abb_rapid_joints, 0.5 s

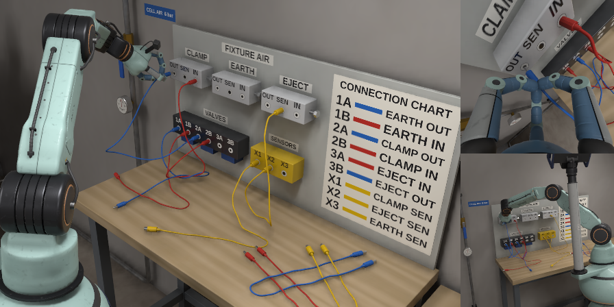R joints -45 38 67 -62 52 -111, 620 399 326, 77 -13 -63, -64 -19 -75, 1, tips 0 -7 131, 9 4 133, -8 3 133. Torso joints 280. Base. Camera -397 -860 880, 64 61 -46, 69 -72 0
MoveAbsJ [-45.3,38.5,66.6,-61.8,51.6,-110.8], vmax, fine, tool0;
g_MoveTo 1.4;
Set_thumb [0.0,-7.2,130.7];
Set_index [9.1,3.8,132.8];
Set_middle [-8.5,3.2,133.2];
Set_torso [280.0];
Set_base [0.0,0.0,0.0];

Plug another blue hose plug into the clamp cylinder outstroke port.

MoveAbsJ [-45.3,38.5,66.7,-61.9,51.5,-110.7], vmax, fine, tool0;
g_MoveTo 0.0;
Set_thumb [0.0,-5.1,129.6];
Set_index [1.2,0.9,127.7];
Set_middle [-0.4,0.2,127.1];
Set_base [0.1,0.0,0.0];
